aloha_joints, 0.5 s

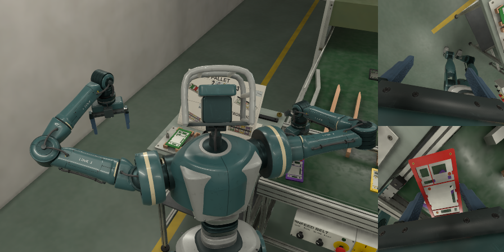R joints 58 105 -70 120 -89 78 -4, 285 -476 96, -1 -1 -100, 33 -94 1, 75. L joints 132 67 -98 113 -61 111 -129, 342 304 331, -1 0 -100, 0 -100 0, 110. Torso joints 455. Base. Camera -735 284 1121, 77 -20 -60, -26 -96 -1
[2.311, 1.170, -1.717, 1.980, -1.068, 1.941, -2.257, 1.00, 1.017, 1.838, -1.214, 2.088, -1.547, 1.357, -0.066, 0.68, 0.455, 0.000, 0.000, 0.000]

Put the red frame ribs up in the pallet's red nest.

[2.311, 1.171, -1.717, 1.979, -1.068, 1.941, -2.257, 1.00, 1.033, 1.391, -1.081, 2.136, -1.673, 1.590, 0.790, 0.59, 0.455, 0.000, 0.000, 0.000]
